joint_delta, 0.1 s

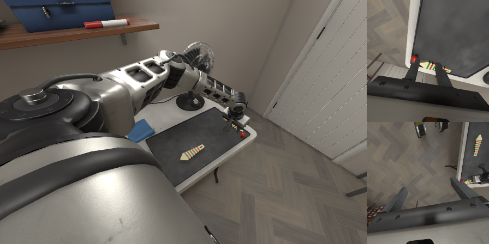R joints 104 32 -68 101 -71 115 -104, 385 -120 1201, 0 0 -100, 0 100 0, 110. L joints 81 33 -113 71 76 -46 47, 585 225 831, 34 -1 -94, 4 100 0, 40. Torso joints 458. Base. Head 49 46. Camera 93 61 1333, 46 52 -72, 75 -66 0

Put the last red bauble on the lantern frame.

R499500500501500499500500 L474412507373554509436500 B500500500 E500500
